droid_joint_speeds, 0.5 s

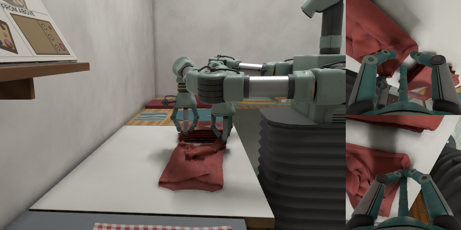R joints 96 28 -97 127 -119 101 85, 369 -84 51, 0 0 -100, -95 30 0, 0, tips 0 -6 148, 7 5 148, -8 5 148. L joints 88 -1 -80 73 -137 123 8, 515 -79 85, 0 0 -100, 92 -39 0, 36, tips 0 26 147, 23 -13 146, -22 -13 146. Torso joints 240. Base. Camera 420 1055 368, 12 -97 -20, -99 -12 -2

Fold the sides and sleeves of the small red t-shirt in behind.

[-0.01, 0.02, 0.03, 0.07, -0.01, 0.03, 0.16, 0.78, 0.000, 0.000, 0.000, 0.000, 0.000, 0.000, 0.000, 0.000, 0.000, -0.14, 0.01, 0.03, 0.14, -0.14, 0.03, 0.52, 0.75, 0.000, 0.000, 0.000, 0.000, 0.000, 0.000, 0.000, 0.000, 0.000, 0.000, 0.000, 0.000, 0.000]
